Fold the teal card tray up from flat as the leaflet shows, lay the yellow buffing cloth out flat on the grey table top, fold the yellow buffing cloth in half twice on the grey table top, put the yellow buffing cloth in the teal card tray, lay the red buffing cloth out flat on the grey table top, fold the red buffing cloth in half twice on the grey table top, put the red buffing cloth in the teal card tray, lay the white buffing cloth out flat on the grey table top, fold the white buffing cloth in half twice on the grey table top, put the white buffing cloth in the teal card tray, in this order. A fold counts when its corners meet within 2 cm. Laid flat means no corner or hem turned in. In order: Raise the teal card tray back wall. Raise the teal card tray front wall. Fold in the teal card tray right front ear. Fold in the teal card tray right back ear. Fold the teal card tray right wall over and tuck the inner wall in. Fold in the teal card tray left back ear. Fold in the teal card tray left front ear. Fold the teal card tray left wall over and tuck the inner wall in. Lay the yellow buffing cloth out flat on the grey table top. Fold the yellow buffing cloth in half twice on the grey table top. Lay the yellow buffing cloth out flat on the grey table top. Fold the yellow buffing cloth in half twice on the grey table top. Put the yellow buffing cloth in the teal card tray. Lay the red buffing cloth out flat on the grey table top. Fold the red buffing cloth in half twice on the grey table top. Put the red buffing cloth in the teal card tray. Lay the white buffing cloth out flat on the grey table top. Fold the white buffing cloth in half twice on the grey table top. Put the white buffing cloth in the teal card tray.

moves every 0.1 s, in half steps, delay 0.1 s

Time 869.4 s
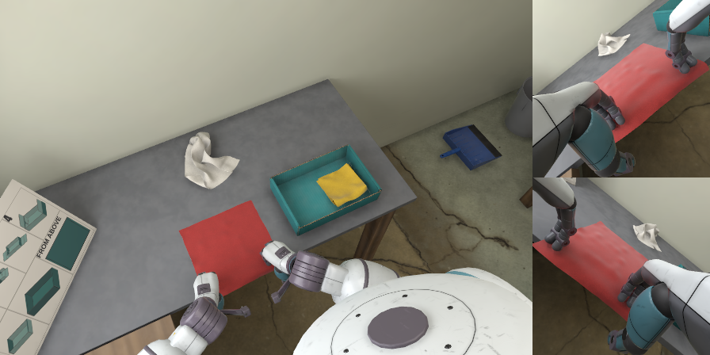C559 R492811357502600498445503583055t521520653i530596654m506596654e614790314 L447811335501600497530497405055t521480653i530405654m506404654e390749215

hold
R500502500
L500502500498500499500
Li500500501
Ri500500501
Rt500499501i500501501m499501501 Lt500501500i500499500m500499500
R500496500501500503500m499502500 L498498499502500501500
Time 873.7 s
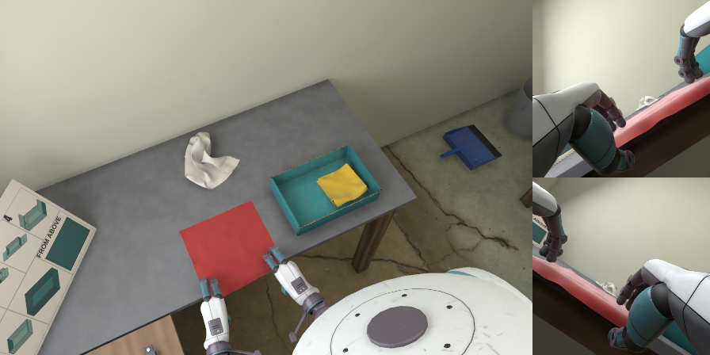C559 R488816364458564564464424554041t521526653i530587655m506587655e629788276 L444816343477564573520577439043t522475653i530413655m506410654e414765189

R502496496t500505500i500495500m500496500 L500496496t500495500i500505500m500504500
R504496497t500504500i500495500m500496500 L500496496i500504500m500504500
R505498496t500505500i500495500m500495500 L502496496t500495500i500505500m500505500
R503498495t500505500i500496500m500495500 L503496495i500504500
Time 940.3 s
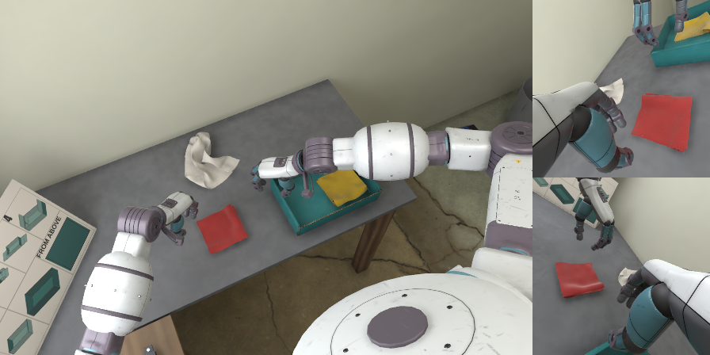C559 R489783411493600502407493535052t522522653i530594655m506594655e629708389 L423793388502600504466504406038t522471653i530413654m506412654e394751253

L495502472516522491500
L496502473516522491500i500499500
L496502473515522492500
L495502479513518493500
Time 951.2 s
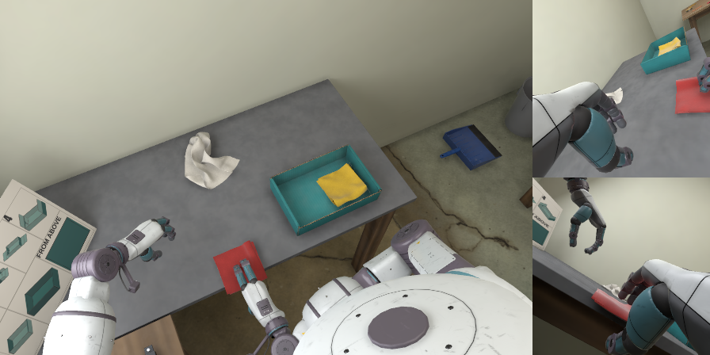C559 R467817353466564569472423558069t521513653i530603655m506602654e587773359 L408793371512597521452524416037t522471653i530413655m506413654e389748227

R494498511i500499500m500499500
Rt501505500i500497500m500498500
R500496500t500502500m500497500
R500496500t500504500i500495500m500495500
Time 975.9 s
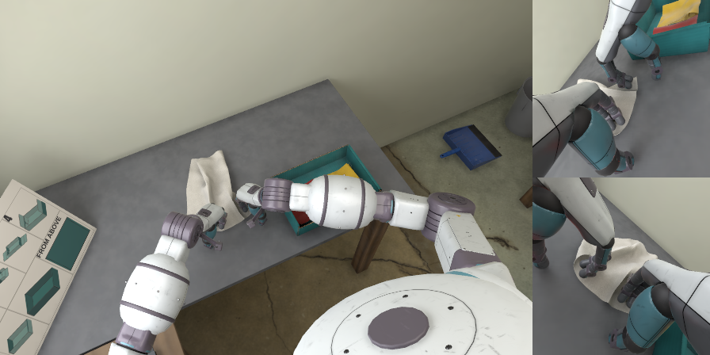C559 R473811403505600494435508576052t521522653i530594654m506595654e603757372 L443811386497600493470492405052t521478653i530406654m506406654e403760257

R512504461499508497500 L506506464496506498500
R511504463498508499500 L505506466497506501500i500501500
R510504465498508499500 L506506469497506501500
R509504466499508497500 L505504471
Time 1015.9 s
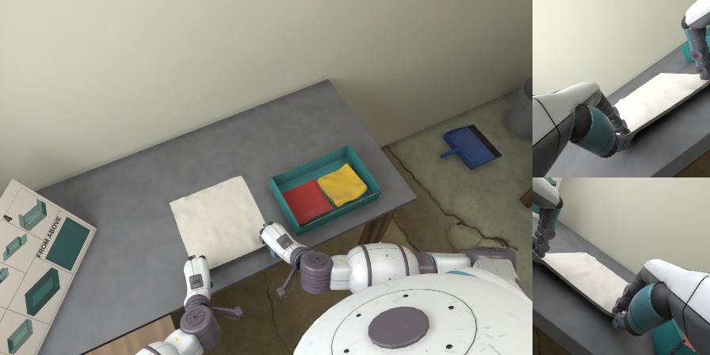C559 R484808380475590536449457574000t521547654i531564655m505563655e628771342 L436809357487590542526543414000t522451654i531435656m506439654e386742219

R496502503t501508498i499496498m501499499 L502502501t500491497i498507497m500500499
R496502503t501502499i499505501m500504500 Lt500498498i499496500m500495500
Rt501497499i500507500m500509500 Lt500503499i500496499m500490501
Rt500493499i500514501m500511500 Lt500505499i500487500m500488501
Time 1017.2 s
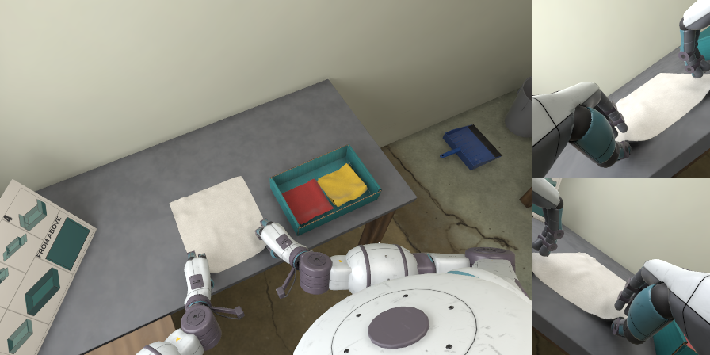C559 R484809380475590536449456574019t521538653i530577655m506577655e628772342 L436809357487590542526543414018t521461653i530423655m506423655e386743219

R502498496496500495500t500496500i500504500m500504500 L501498498496500500500t501504500i500496500m500496500
R501496494490500493500t500499500i500501500m500501500 L503498495490500497500t501501500i500499500m500499500
R501494494489500492500t500497500i500503500m500504500 L504496493487500495500t500504500i500496500m500497500
R504496493489500492500t500499500i500501500m500501500e491492520 L505498491485500494500t500502500i500498500m500499500
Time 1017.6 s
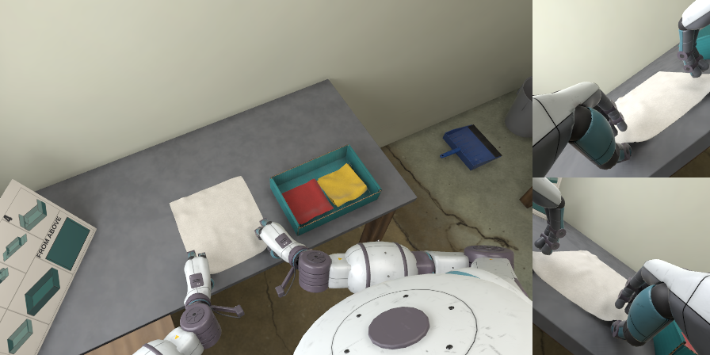C559 R484808379478592532447461575023t521536653i530579655m506580655e627772343 L436809356488592538527539412023t521464653i530420655m506420655e385742220

R503494495485502490500t500496500i500504500m500504500 L504494493482500495500t500505500i500495500m500495500
R502492496482502488500t500499500i500501500m500501500 L503492495479500493500t500501500i500499500m500498500
R498490495480502487500t501496500i500504500m500503500 L504492497477498492500t500504500i500496500m500496500
R501492494478502486500t501499500i500501500m500501500 L504494497476498494500t500501500i500499500m500499500
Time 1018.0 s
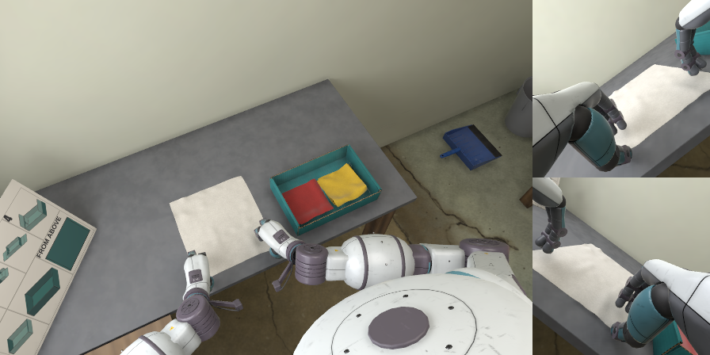C559 R485807378485596522446473580028t521534653i530582655m506583655e624770347 L437808354493596525528526408030t521467653i530417655m506416655e383739223

R500492496478502486500t500496500i500504500m500504500 L503492499476498494500t500505500i500496500m500496500e487478536
R498490499480500487500t500499500i500501500m500501500 L502488501477500492500t500501500i500499500m500499500
R497490501481500485500t500496500i500504500m500504500 L502490501477500492500t500504500i500496500m500496500
R498492499481500485500t500499500i500501500m500501500 L502492501475500491500t500501500i500499500m500499500
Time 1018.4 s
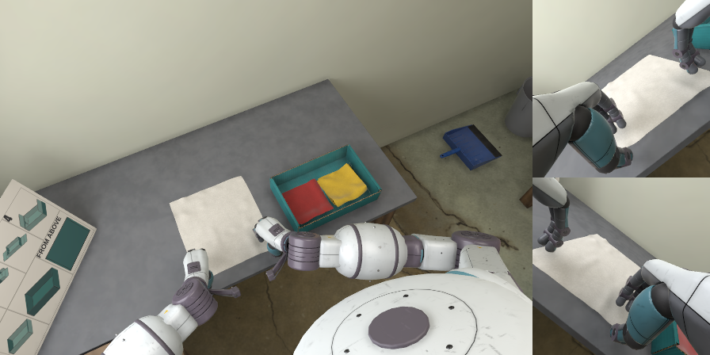C559 R485806376495600508445491583034t521531653i530586655m505586655e619769352 L438806353497600509530509405037t521471653i530413655m506413655e381734230

R498490499480500487500t500496500i500503500m500504500e470490529 L501490503475500491500t500505500i500496500m500496500
R498490499480500487500t500493500i500506500m500506500 L501488503479500493500t500506500i500494500m500494500
Rt500493500i500507500m500507500 L502492501486500497500
R500496500495500497500
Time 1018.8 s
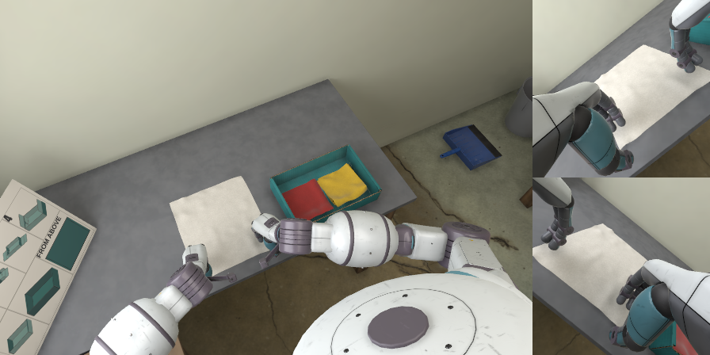C559 R485804375504600494445507583046t521525653i530591655m505592655e613768357 L439804353503600493530493405048t521476653i530407655m506407655e379731236

hold
hold
hold
hold
hold
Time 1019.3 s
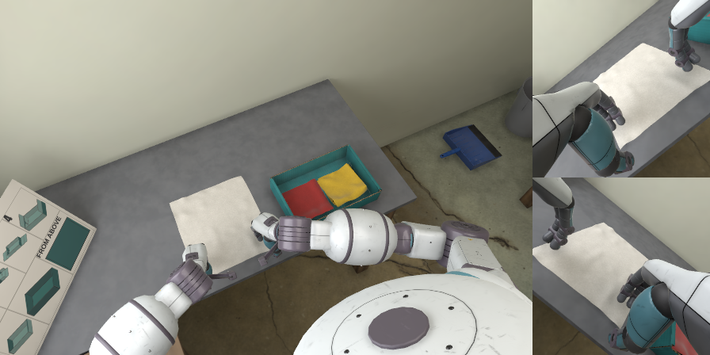C559 R485804375505600493445509583052t521522653i530594655m505595655e612768358 L439804353502600492530491405051t521478653i530406655m506406655e379731238

hold
hold
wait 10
R498504499 L500504500
R498506499 L502508501
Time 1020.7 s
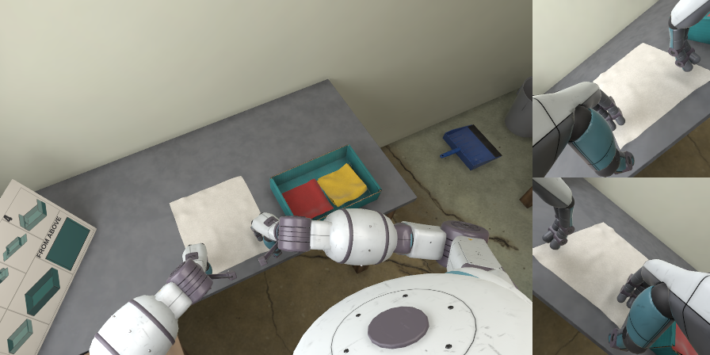C559 R485804375505600493445508583052t521522653i530594655m505595655e612768358 L439804353502600492530491405051t521478653i530406655m506406655e379731238

R498510499 L502512501
R500512500 L500512500
R500516500 L500512500
R501514503 L499512502
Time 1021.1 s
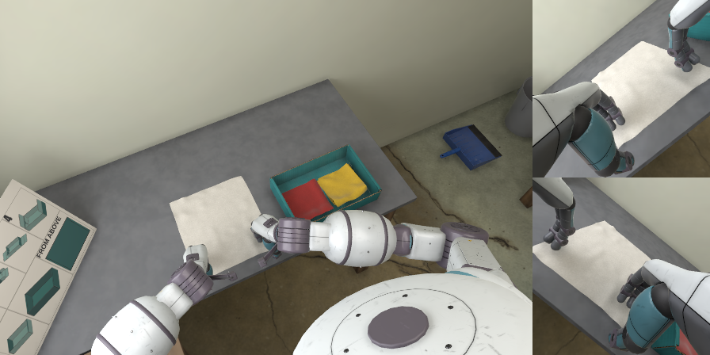C559 R485806375505600493445509583052t521522653i530594655m505595655e612768357 L439807353503600492530491405051t521478653i530406655m506406655e380732238

R499514502 L499514502
R499514502 L500514500
R500512500 L500512500
R500508500 L500508500
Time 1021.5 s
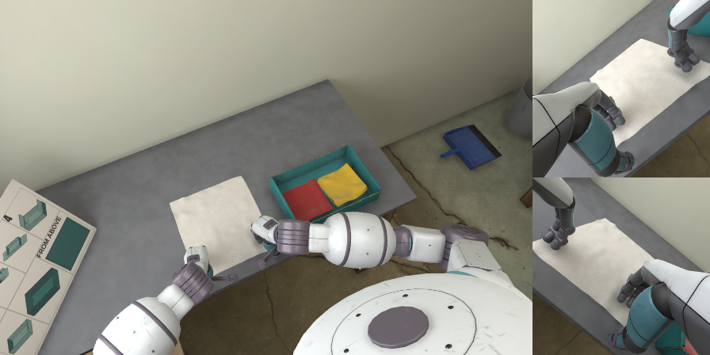C559 R485809376505600493445509583052t521522653i530594655m505595655e612769356 L439809353502600492530491405051t521478653i530406655m506406655e381733238

R500506500
hold
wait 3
R500502500 L500502500
L500504500
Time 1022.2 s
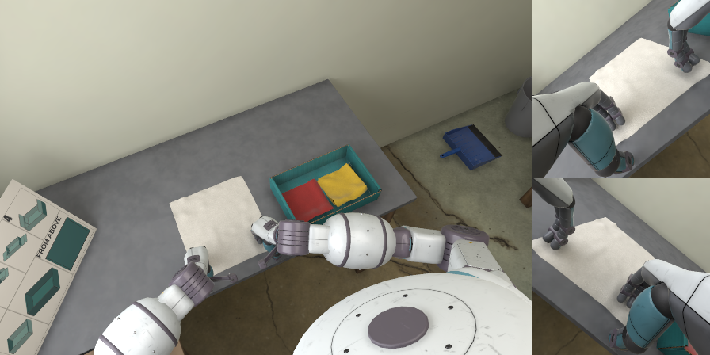C559 R485810376505600493445508583052t521522653i530594655m505595655e612769356 L439810353502600492530491405051t521478653i530406655m506406655e381734238

R500504500 L502504501
R500504500 L502504501
R500504500 L500504500
R500506500
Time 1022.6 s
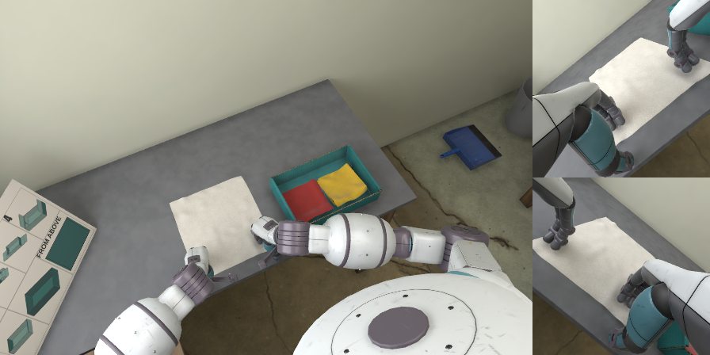C559 R485810376505600493445508583052t521522653i530594655m505594655e612769356 L439810353502600492530492405051t521478653i530406655m506406655e381734238

R500504500
Ri499500500m501500500
hold
hold
Ri500501500
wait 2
R502504496 L501504498
R504504493 L503504495m500499499
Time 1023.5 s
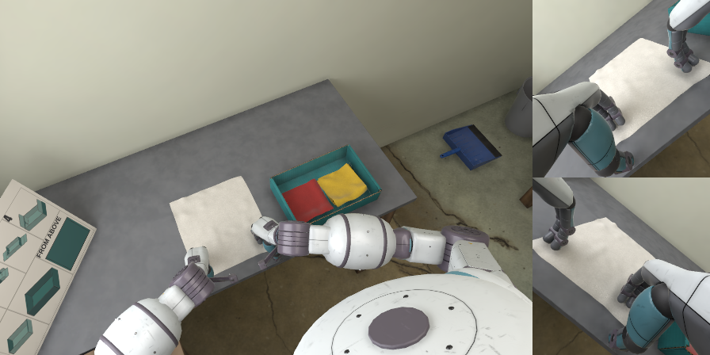C559 R485811375504600493445508583052t521522653i530594655m506594655e613770355 L439811353502600492530492405051t521478653i530406655m506406655e381734237

R506504489m499500499 L504504489
R508504486 L507504483
R510504481i500499499 L509504480m500500501
R512504477i500498499m500500501 L511504476
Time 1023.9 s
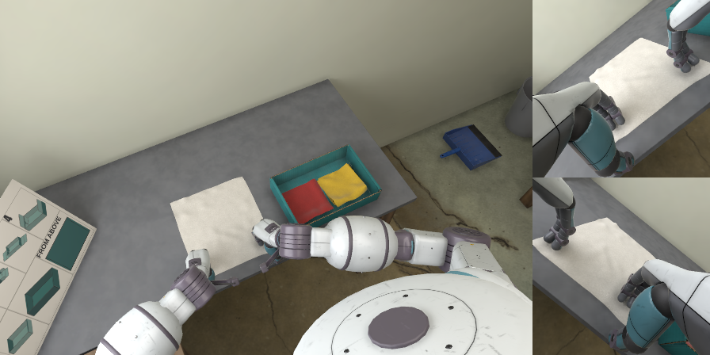C559 R486811373504600493445508583053t521522653i530596655m505594654e613770355 L440811351502600493530492405053t521478653i530405655m506405654e381734236

R512504477 L512504474
R512502474 L513504473
R513502473i500500501 L513504473i501502500
R513504473 L513504473m500501500
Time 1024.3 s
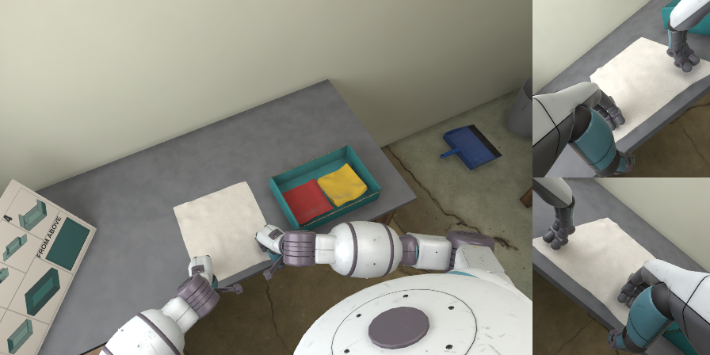C559 R489811368504600493445508583052t521522653i530594654m505594654e616770353 L442811346502600493530492405053t521478653i530405655m506405655e381735233

R513504475 L513504473
R513504475 L513504473
R511504476m501500500 L511504476
R509504480 L509504480i499501500
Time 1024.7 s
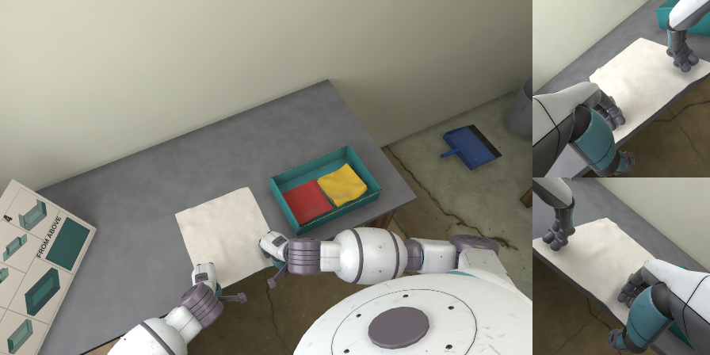C559 R491811363504600494445508583053t521522653i530595655m506594655e618771350 L445811341502600493530492405052t521478653i531406655m506406655e381735229

R509504484i501498500 L508504481
R508504486 L506504485i499501499
R506504489 L504504489
hold
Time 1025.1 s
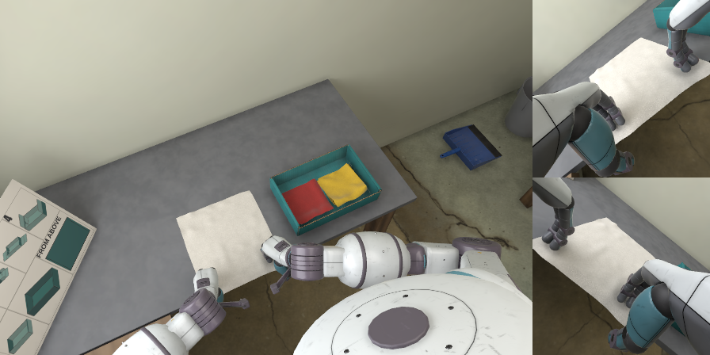C559 R493811360504600494445508583052t521522653i530594655m506594655e620772348 L447811337502600492530492405051t521478653i529407654m506406654e381735227

Rm499500500 Lm500499500
Li500499501
Ri499498500
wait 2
R501504498 L501504498i501499500
L502504496
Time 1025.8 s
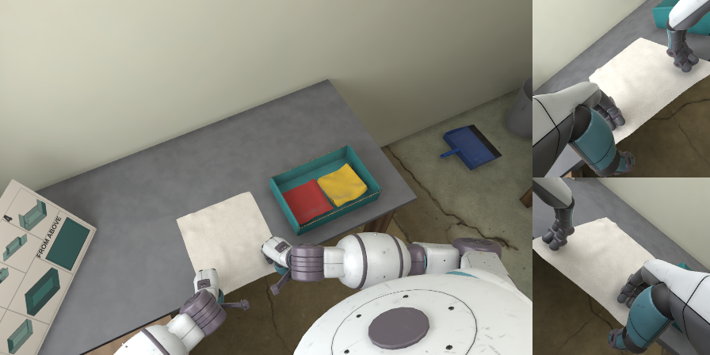C559 R493811360504600493445508583052t521522653i530593655m505594655e620772348 L447811337502600492530492405051t521478653i529407655m506406654e381735227

R504504497i500500499m500501500 Li501499500
R504504497 L502502496
hold
Ri500501500
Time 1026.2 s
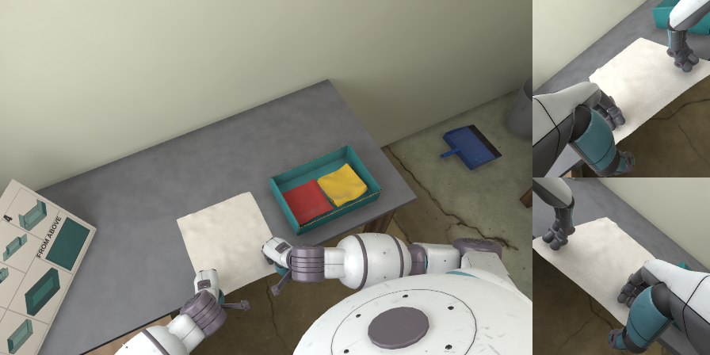C559 R493811359504600493445508583052t521522653i529593654m505595654e620772348 L447811336502600492531492405052t521478653i530405654m506405654e381735226

Ri500501501
hold
R500500500502500501500t500499500m501500500 L498500499502500501500t501501500i500499500
R498492499506500506500i500501500 L497492496508500502500
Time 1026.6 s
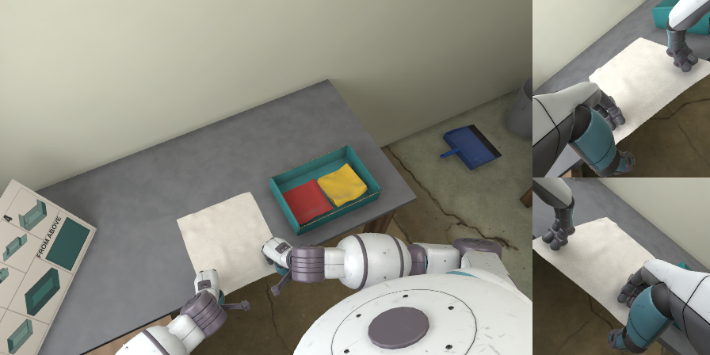C559 R493811359504600494445508583052t521522653i529594655m506595654e620772348 L447811336502600492531492405052t521478653i530405654m506405654e381735226

R498486499511502508500i501502500m500501500 L497484496511500504500t500501500m500499500
R501482498513502509500t500499500 L497482496513500505500
R502490496517500511500t500499500i500501500 L501490498519500506500t500501500m500499500
R502500496524500515500t500499500 L501500498527500508500m500499500
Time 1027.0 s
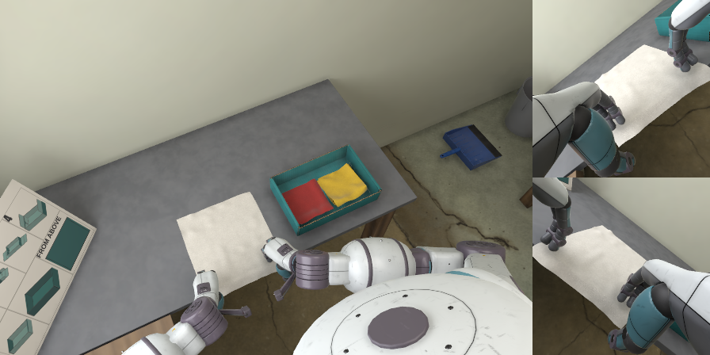C559 R493808359498600502445498584054t521521653i530595655m506596654e622772346 L447808336500600501531501405054t521479653i530404654m506405654e381735223

R500506496528500520500t500498500i500501500m500501500 L502508496531500510500t500502500i500499500m500499500
R503508495530500521500i500501500e539500466 L502508496533500511500m500499500
R503510495530500521500i500501500m500501500 L502508496534500512500i500499500m500499500
R503512495530500521500i500501500m500501500 L502510496534500512500m500499500e520520459
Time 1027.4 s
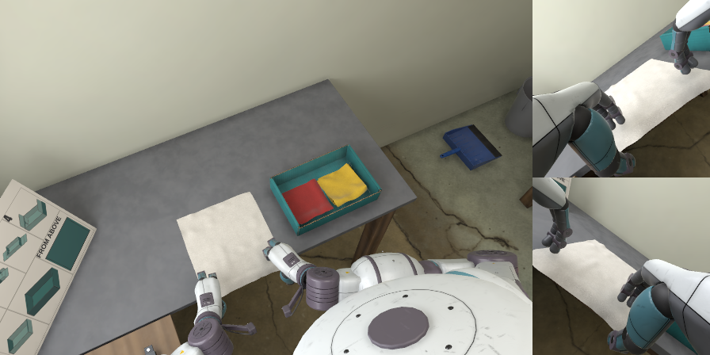C559 R493808359485597521447474581057t521519653i530596655m506597654e629772340 L447808337493597523530524408057t521481653i530404654m506403654e384738214

R501514494528500520500t500498500i500502500m500502500 L502514496533500511500t500502500i500498500m500498500
R500516496527500517500 L502516496531500510500
R501520498525500516500t500498500i500502500m500502500 L502520496529500509500t500502500i500498500m500498500
R501520498525500516500e514508469 L501520498529500509500
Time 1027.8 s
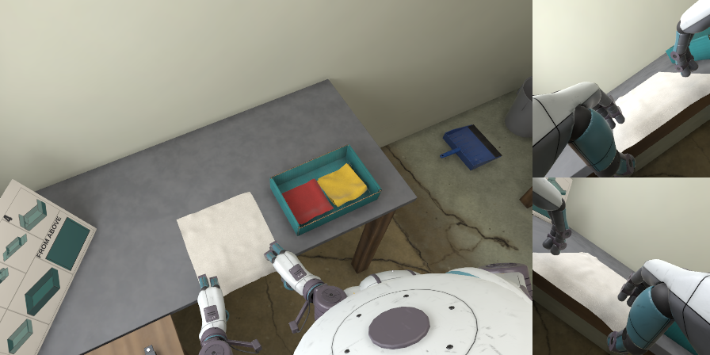C559 R492811359473588539452453574060t521518653i530598655m506599654e635773332 L447810337486589544527546416060t521482653i530402654m506401654e388742206

R502522496524500518500t501498500i500502500m500502500 L500522500529500509500t500502500i499498500m500498500e523528483
R500522496524500518500 L503522499529500509500
R497520501524500515500t500498500i500502500m500502500 L501520503527500508500t500503500i500498500m500498500
R496520507520500513500t500498500 L499520506523500508500
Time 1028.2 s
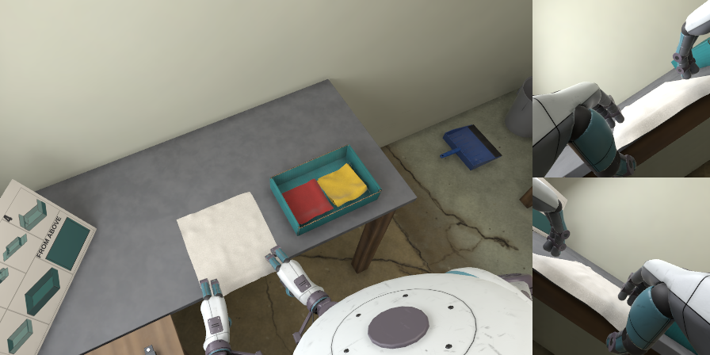C559 R492814359464576554458435564064t521516653i530600655m506601654e638775326 L447814337481577561524564427064t521484653i530400654m506399654e393748202

R496518511517500511500t500497500i500502500m500502500 L493518512519500506500t500502500i500497500m500498500
R495518513515500510500t500498500i500502500 L493518512518500505500i500498500
R493514512511500508500t500499500i500501500 L493514512513500505500i500499500
R492508514 L493510512i500501500
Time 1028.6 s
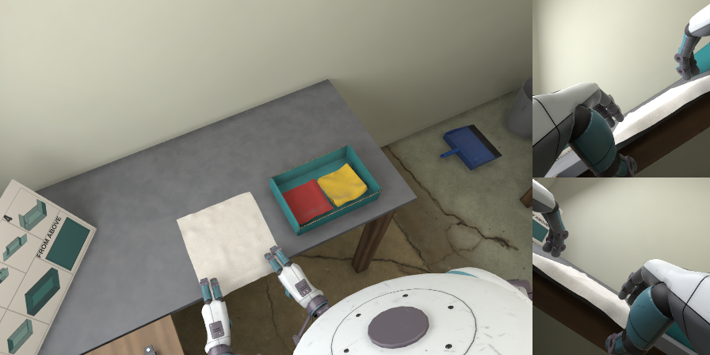C559 R491817362458566562464425555069t521513653i530602655m506602654e637777323 L445817340478567571520574437068t521486653i530397654m506398654e397753202

R491502516502500501500t500503500i500499500 L492504514502498501500t500499500m500501500
R493502517t500506500i500496500m500498500 L491502516
R495500513t500503500i500497500m500497500 L495500513500500500500t500496500i500503500m500503500
Ri500499500m500499500 L497496505t501497500i500502500m500501500
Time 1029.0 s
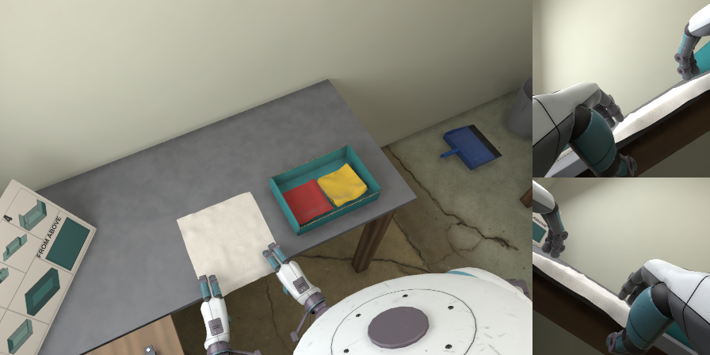C559 R489818365457564563465423554063t521517653i530600655m506602654e635778323 L444818343477565572520576438067t521486653i530398654m506398654e398755203

R501496503t500505500i500497500m500498500 L498496499t501494500i500504500m500502500
R502496501t500502500m500497500 L498496499t500498500m500503500
R500494500t500504500i500495500m500495500e501498507 L500496500t500496500i500505500m500505500e494496506
R501494498t500504500i500495500m500495500 L500494500t500496500i500505500m500505500
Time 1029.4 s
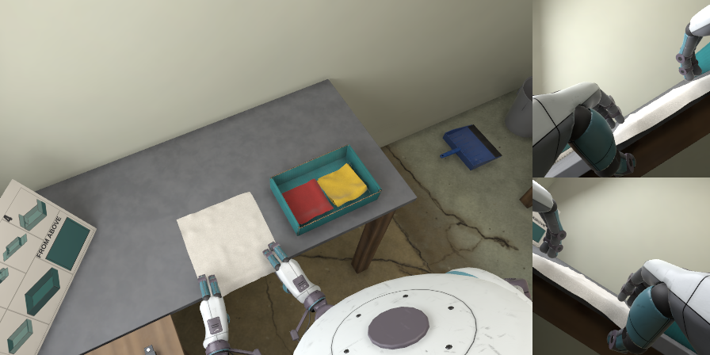C559 R489817366457564563465424554056t521520653i530596655m506598654e635777324 L444817343477565572520576438057t522481653i530403654m506402654e397755204

R502494496i500495500m500495500 L499494497i500505500m500505500
R503496495t500503500i500495500m500495500 L501494494t500497500i500505500m500505500
R503496495t500503500i500495500m500495500 L502496492t500497500i500505500m500505500
R503494495t500504500i500495500m500495500 L501496494t500497500i500505500m500505500
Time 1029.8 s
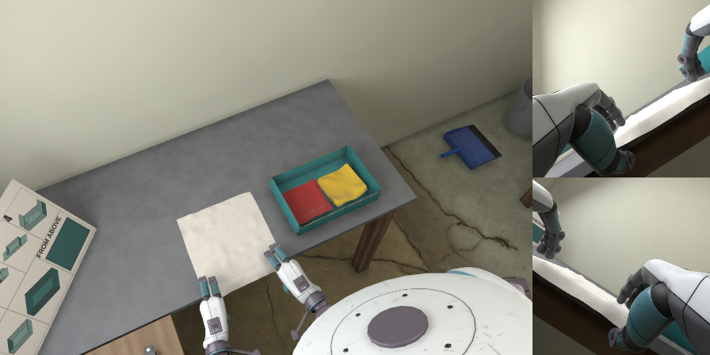C559 R490816365457564563465424554047t522524653i530590655m506592654e635777324 L444816343477565572520576438047t522477653i530409654m506408654e397754204

R502494496t500504500i500495500m500495500 L500496496t500494500i500505500m500505500
R502496496t500504500i500496500m500495500 L502496496t500496500i500505500m500505500
R502496496t500504500i500495500m500495500 L502496496t500494500i500505500m500505500
R503496495t500504500i500496500m500495500 L502496496i500504500m500505500
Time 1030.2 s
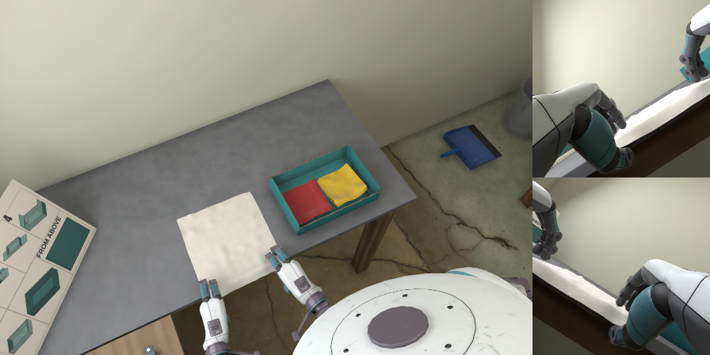C559 R490815364457564563465424554034t522529653i530584655m506584654e636777324 L444815342477565572520576438034t522471653i530416655m506416654e397753203

R503496495t500505500i500495500m500495500 L500496496t499494500i500505500m500505500
R503496495t499505500i500496500m500495500 L502496496i500505500m500505500
R502496496t499505500i500495500m500495500 L502496496t500494500i500505500m500505500
R505498496t500505500i500495500m500495500 L502496496t500496500i500504500m500505500
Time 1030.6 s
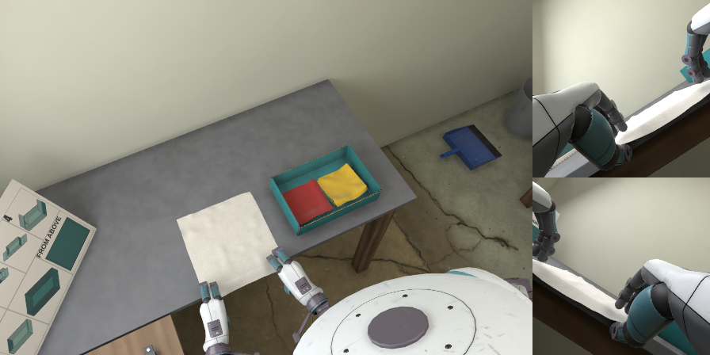C559 R491814363457564563465424554022t521535653i530578655m506578654e637776324 L444814341477565572520576438022t521465653i530423655m506422654e396753202

R505498496t500505500i500495500m500495500 L501496494t500494500i500505500m500505500
R503498495t500505500i500495500m500495500 Li500505500m500505500
R502498496t500505500i500494500m500495500 L502498496t500496500i500505500m500505500
R502498496t500505500i500494500m500495500 L502498496t500496500i500505500m500505500
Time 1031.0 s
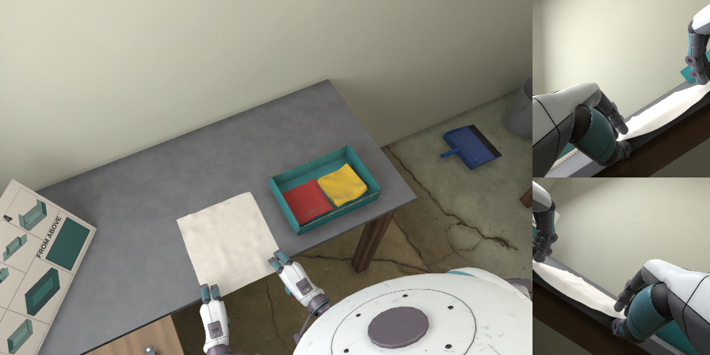C559 R491813362457564563465424554011t521540653i530572655m506572654e637776323 L445813340477565572520576438011t521459653i530428655m506428654e396752201

R502498496t500505500i500494500m500495500 L502498496t500496500i500505500m500505500
Rt500505500i500494500m500495500 Lt500496500i500506500m500505500
Rt500505500i500494499m500495500 Lt500495500i500506500m500505500
Rt500506500i500494499m500495500 Lt500495500i500506499m500505500
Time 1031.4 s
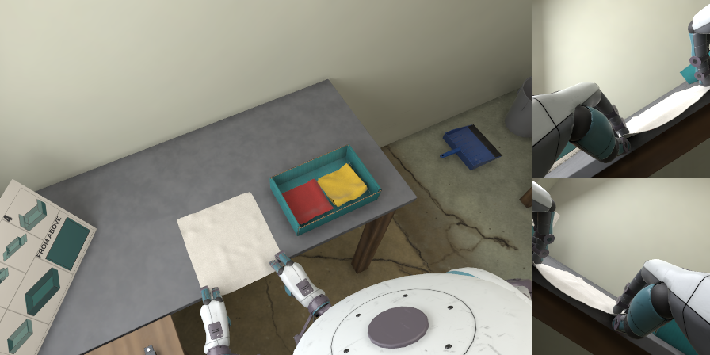C559 R492813362457564563465423554001t521545654i530566656m506566655e638776323 L445813339477565572520576438001t522455653i530434655m506434655e396752201

Rt500508499i500496499m500495500 Lt500494500m500506500
Rt500507498i500494498m500498499 Lt500496499i500504499m500502499
Rt500511497i499491497m500496498 Lt500491497i500507498m501504498
Rt501515496i499488496m500495498 Lt501487496i500510497m501505497
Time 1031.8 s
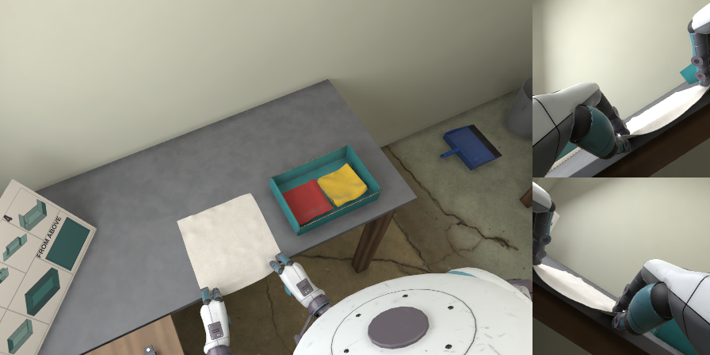C559 R492813362457564564465423554000t522546655i531566656m506563655e638776323 L445813339477565572520576438000t521455655i530436655m505436656e396752201

Rt501515495 Lt501485496i499510497
hold
Rt501515495
L500500500m500506497
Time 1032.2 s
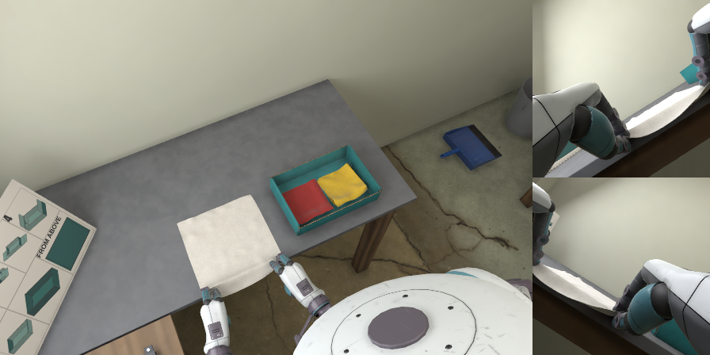C559 R492813362457564564465423554000t521546654i530565656m505561654e638776323 L445813339477565572520576438000t522455655i529438655m506436655e396752201

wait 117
R498496504497500496500 L499492502498500499500
R496486507494500494500 L497482505495500497500
R496474511490500493500e499492518 L494470511490500497500
R495464513490500490500 L494464515486500497500
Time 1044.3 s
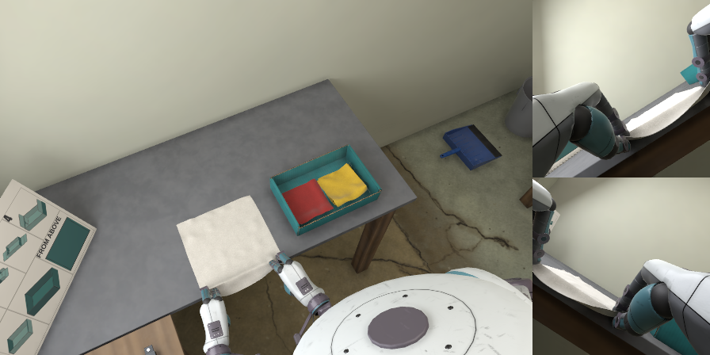C559 R491812362458566562464425555000t521547654i530565656m505561654e638776324 L445811340477567571521575437000t522455655i529438655m506438655e395751201

R493460517488500489500 L493460517485500494500
R490460518485500490500 L492462519483500493500
R490462519482498490500e489488537 L489462521481502492500e472468521
R489464521482498490500 L488464523480502491500
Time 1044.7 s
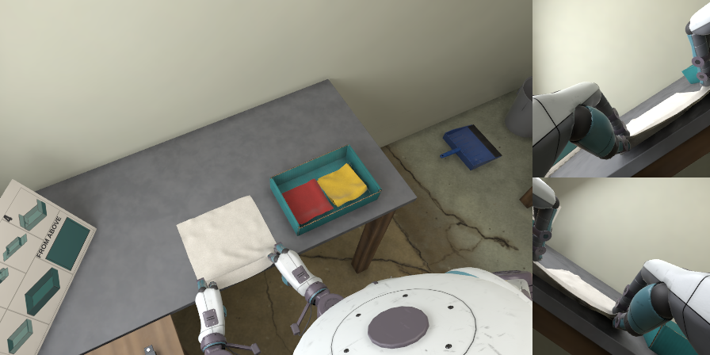C559 R490804365463574556458433562000t521547654i530564655m505561654e637774328 L443804343480575564523567429000t522454655i529438655m506440653e392747203

R488464526482498490500 L488464526481502492500
R489464524481498489500 L489466524481502492500
R488464526481498490500 L487468525481502492500
R487468525481500490500e474484547 L486470526481502490500
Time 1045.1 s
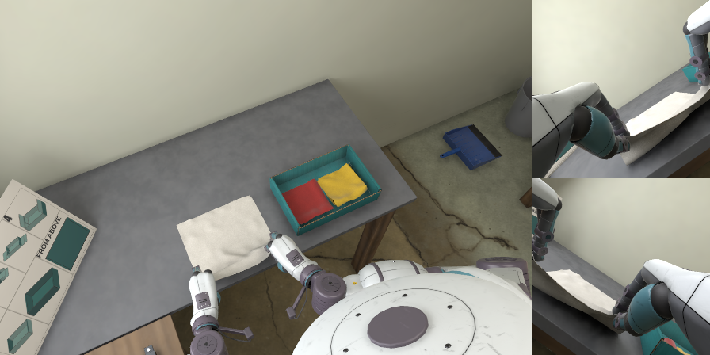C559 R488796370469585544453447570000t521547654i530564655m505561654e633771339 L441796348486585551526553419000t521454654i529438655m506440653e385739210

R486472526481500490500 L487474527481500490500
R486474529481500490500 L486476529480500491500
R486480531481498489500 L486480531480502491500
R485480533481498490500 L485478533480502491500e478470549
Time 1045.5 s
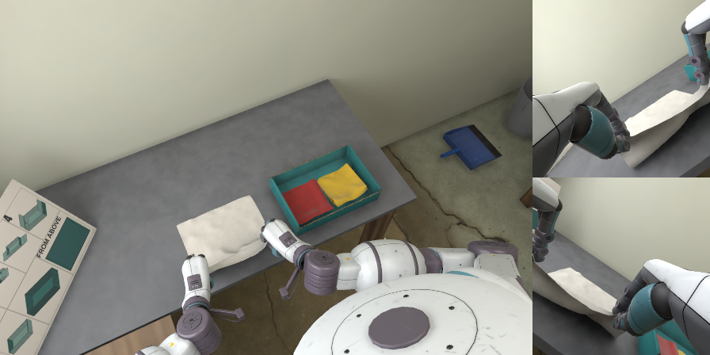C559 R485791375475592531449460576000t520547654i530564655m505561654e626768349 L438791353492592539528540413000t521454654i529438655m506440653e381734218

R485482533481500490500 L485480533480500491500
R484484530481500489500 L485480533478500490500
R483480532480500491500e464480542 L484482534478500490500
R485484533481500490500 L483484532480500491500
